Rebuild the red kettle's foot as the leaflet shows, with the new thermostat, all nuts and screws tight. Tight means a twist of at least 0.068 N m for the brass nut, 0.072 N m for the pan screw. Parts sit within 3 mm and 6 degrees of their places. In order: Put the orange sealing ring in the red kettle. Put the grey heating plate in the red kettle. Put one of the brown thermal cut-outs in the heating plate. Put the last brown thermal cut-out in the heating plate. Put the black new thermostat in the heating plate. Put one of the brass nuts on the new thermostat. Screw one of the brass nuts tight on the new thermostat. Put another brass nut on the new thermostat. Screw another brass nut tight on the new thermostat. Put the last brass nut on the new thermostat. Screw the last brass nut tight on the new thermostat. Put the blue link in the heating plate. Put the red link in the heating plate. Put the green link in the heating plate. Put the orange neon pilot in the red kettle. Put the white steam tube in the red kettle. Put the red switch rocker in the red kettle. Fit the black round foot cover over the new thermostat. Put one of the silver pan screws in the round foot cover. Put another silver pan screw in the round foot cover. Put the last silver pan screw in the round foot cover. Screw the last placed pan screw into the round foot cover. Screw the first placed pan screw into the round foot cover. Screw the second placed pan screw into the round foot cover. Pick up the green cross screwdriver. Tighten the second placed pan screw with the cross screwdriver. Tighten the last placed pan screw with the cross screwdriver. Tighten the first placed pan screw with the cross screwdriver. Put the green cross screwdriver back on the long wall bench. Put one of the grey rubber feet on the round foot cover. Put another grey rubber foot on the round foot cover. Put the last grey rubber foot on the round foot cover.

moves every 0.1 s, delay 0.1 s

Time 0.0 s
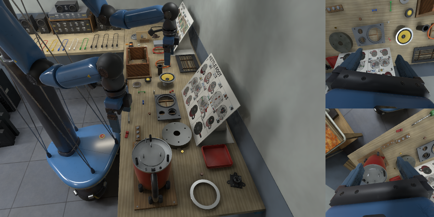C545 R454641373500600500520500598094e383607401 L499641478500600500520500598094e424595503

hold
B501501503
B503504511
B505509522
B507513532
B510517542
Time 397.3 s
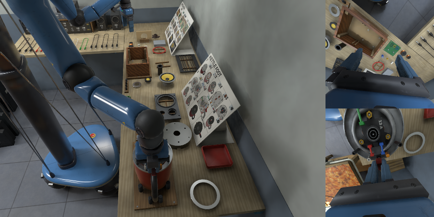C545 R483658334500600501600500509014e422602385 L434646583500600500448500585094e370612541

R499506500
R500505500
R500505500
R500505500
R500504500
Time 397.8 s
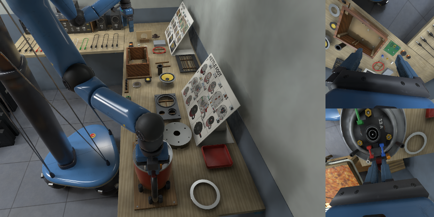C545 R483661334500600501600500509014e422602385 L433646583500600500448500585094e370612541

hold
hold
R500501500
R500500500499500500514
R500500500500500500503
R500499500500500500500
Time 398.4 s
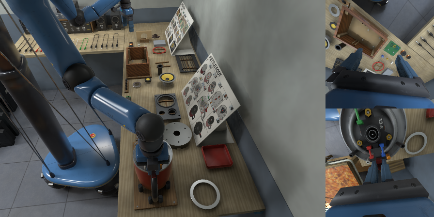C545 R483662334500600500600500509014e422602386 L433646583500600500448500585094e370612541

R500492500
R500484500
R499480500
R499482500
R500489500
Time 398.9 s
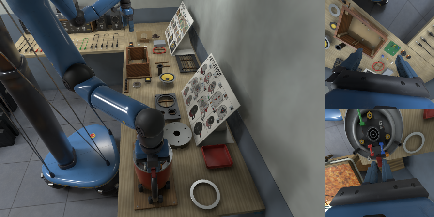C545 R483656334500600500600500509017e422602386 L434646583500600500448500585094e370612541

hold
hold
hold
R505496522500495500540
R510493543500490500540
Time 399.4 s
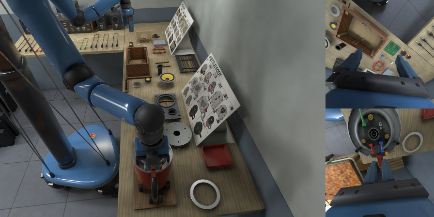C545 R484653335500600500600500509017e422602385 L434646583500600500448500585094e370612541

R512495551499488500540
R512498553500488500540
R513500553501488501535
R513500551500488500500
R513500551500488500500
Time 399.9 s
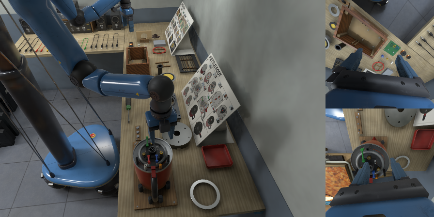C545 R491651364500600500595500532065e421607398 L433646584500600500448500585094e370612541

R512502550501488500500
R511509545501489500500
R509519539500491500500
R507533529500493500500
R505543520501495500500
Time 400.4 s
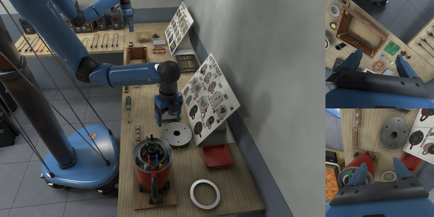C545 R497658388500600499586501550073e421609409 L433646583500600500448500585094e370612541

R504548517501496500500
R504549516500496499500
R504550516500497499500
R504549516500497499500
R504547514500497499500
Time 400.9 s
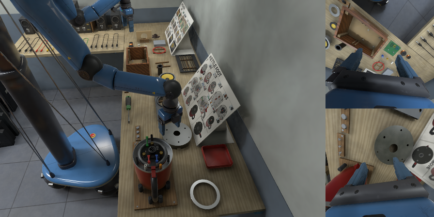C545 R499685398499600500582501557073e422609412 L433646583500600500448500585094e370612541

R503541511500497499500
R501524505
hold
hold
hold
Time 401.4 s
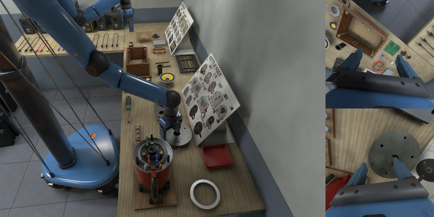C545 R500699402500600500580500560073e429605413 L434646583500600500448500585094e370612541

R500500500
hold
R501502500
R500506498
R499509498
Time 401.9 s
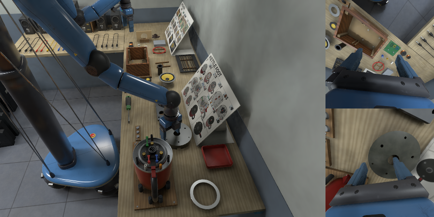C545 R500700402500600500580500560073e429605413 L434646583500600500448500585094e370612541

R499509499
R500506499
R500503500
hold
hold
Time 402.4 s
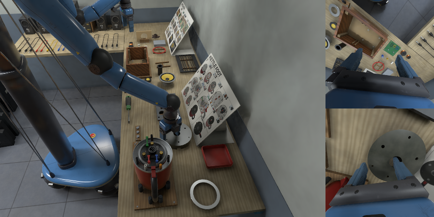C545 R500704402500600500580500560073e433603412 L434646583500600500448500585094e370612541

R500499500501500500486
hold
R500500499500500500500
hold
hold
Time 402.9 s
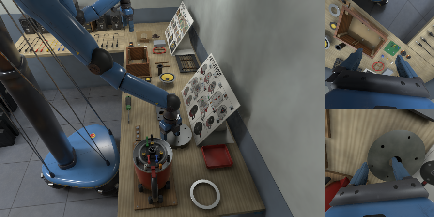C545 R500704401500600500580500560065e433603412 L433646583500600500448500585094e370612541

hold
hold
hold
R500499500500500500505
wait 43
R500483500
R499466500
R498457498
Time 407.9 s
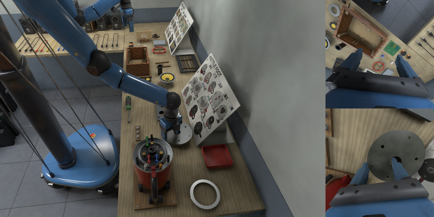C545 R500698401500600500580500560064e430604412 L434646583500600500448500585094e370612541

R498452495
R497449491
R496450487
R495451485
R496450484
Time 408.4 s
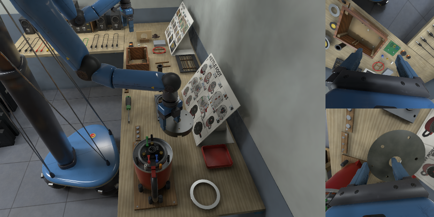C545 R499672397501600500580499560064e420610413 L433646583500600500448500585094e370612541

R495450483
R495451483500501501500
R492459478
R489471470
R484484461
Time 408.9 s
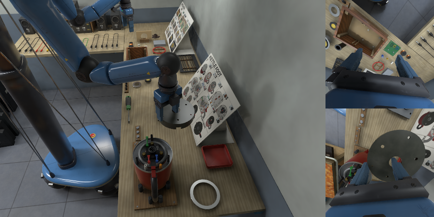C545 R495647386500600500581500559064e421609409 L433646583500600500448500585094e370612541

R480494455500501500500
R477499453
R476500452499501500500
R475500454499501500500
R474500456
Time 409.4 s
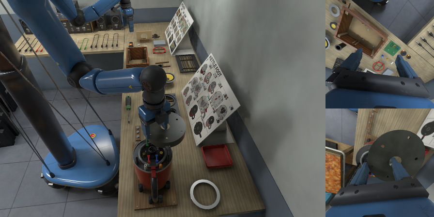C545 R483645361500600500582500558064e418609400 L434646583500600500448500585094e370612541

R476505464500501500500
R480511475
R487510487
R495504496
R499500499
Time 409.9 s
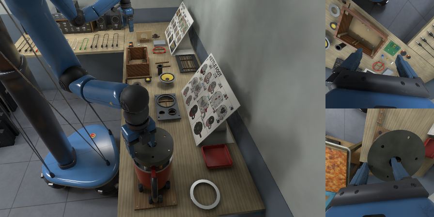C545 R473648347500600501582500557064e413610395 L433646583500600500448500585094e370612541

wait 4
R500499500
hold
hold
hold
R499501501
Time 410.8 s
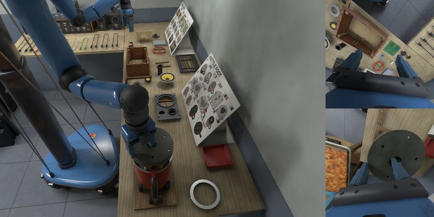C545 R473648347500600500582500557064e413610395 L434646583500600500448500585094e370612541

R499503501
R500504501
R500505501
R500505500
R500505500
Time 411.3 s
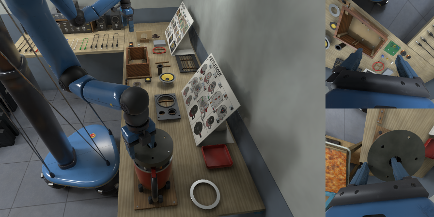C545 R473650347500600500582500557064e412610395 L433646583500600500448500585094e370612541

R500504500
R499505500
R499505500
R499505500
R500504500
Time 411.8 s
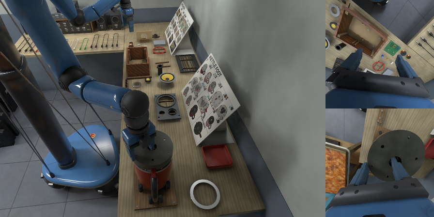C545 R473653347500600500582500557064e412610396 L434646583500600500448500585094e370612541

R500505500
R500505500
R500505500
R500503500
hold
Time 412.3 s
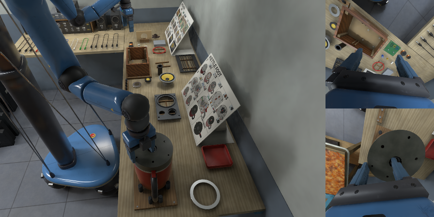C545 R473656347500600500582500557064e411611396 L434646583500600500448500585094e370612541

hold
R500499500500500500514
R500499500500500500504
hold
R500494500
R499488500
R499489500
hold
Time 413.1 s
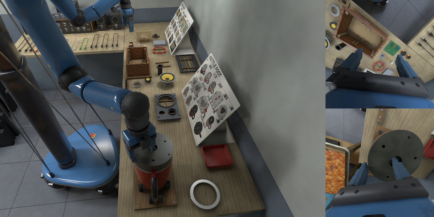C545 R473654347500600500582500557068e412611396 L434646583500600500448500585094e370612541

R500499500
hold
hold
hold
R500500500500500500495
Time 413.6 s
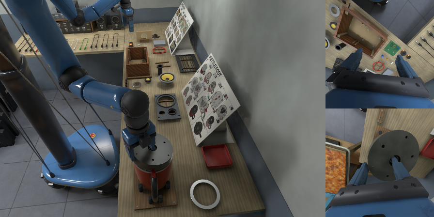C545 R473653347500600500582500557068e412610396 L434646583500600500448500585094e370612541

hold
hold
hold
hold
hold
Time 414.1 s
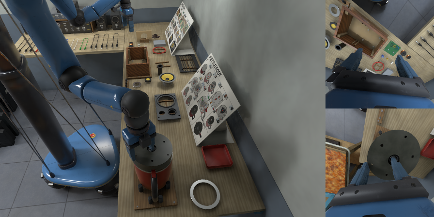C545 R473653347500600500582500557063e412610396 L434646583500600500448500585094e370612541

hold
hold
hold
hold
hold
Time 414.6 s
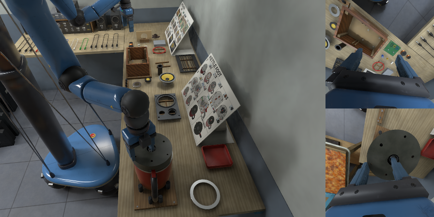C545 R473653347500600500582500557063e412610396 L433646583500600500448500585094e370612541

hold
hold
hold
hold
hold
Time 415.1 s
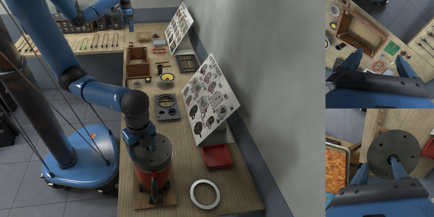C545 R473653347500600500582500557063e412610396 L433646583500600500448500585094e370612541

hold
R500499500500500500511
hold
hold
hold
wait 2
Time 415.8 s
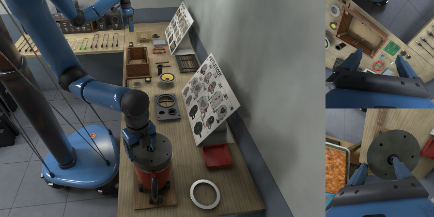C545 R473653347500600500582500557074e412610396 L433646583500600500448500585094e370612541

hold
R498500500498500499500
R496500500494501499500
R497501500494501499500
R499503500
R499504500
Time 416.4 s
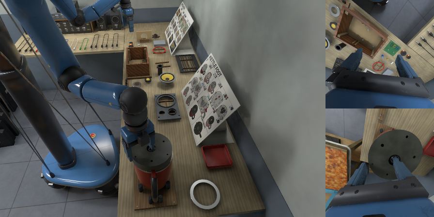C545 R472653347501600494583502556074e410612398 L433646583500600500448500585094e370612541

R500504499
R500503499
R500502500
R500501500500500500486
hold
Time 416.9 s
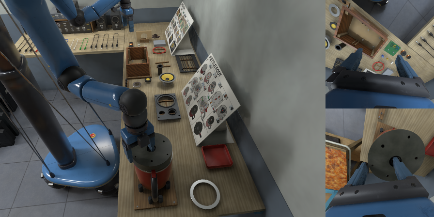C545 R472655347501600494583502556074e409612398 L434646583500600500448500585094e370612541

hold
hold
R500500500
hold
hold
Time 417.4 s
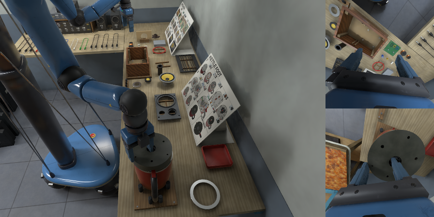C545 R472655347501600494583502556064e409612398 L433646583500600500448500585094e370612541

hold
R500500500500500500506
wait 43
R499498501501500501500
R499497501503500501500
R500496500504501501500
R501496500503501502500
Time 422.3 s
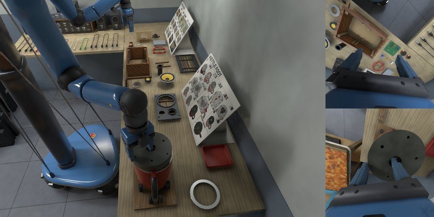C545 R472654347500600496583502556064e410612398 L433646583500600500448500585094e370612541

R501497500502500501500
R502499500502500500500
R502500500
hold
hold
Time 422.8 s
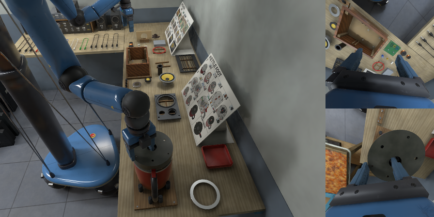C545 R473653347499600500583501555064e412610396 L434646583500600500448500585094e370612541

hold
R500500500
R500502500
R500503500
R500504501
R499504501
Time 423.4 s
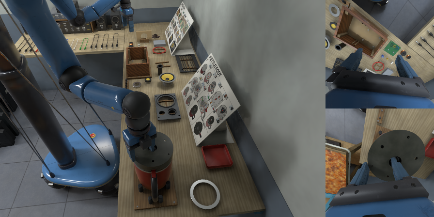C545 R473655347499600500583501555064e412610396 L434646583500600500448500585094e370612541

R499504500
hold
R500500500
R500500500
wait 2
R500499500500500500514
R500499500500500500510
hold
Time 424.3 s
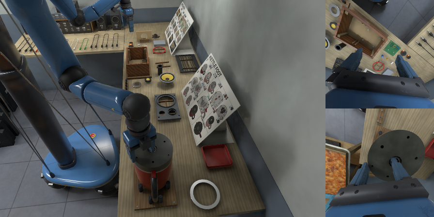C545 R473656347499600500583501555064e412611396 L434646583500600500448500585094e370612541

R500500500
hold
hold
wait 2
R500493500
R500487500
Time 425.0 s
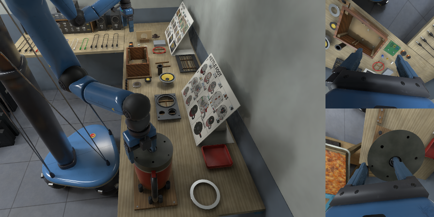C545 R473656347499600500583501555074e412611396 L433646583500600500448500585094e370612541

R499491500
hold
hold
hold
R500497507500483500460
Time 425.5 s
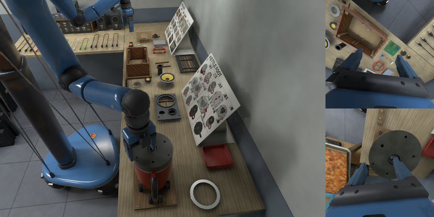C545 R473653347499600500583501555074e412610396 L433646583500600500448500585094e370612541

R499495514500466499460
R497495518500460499460
R497496519500459500500
R496498518500459500460
R496499517500459500464
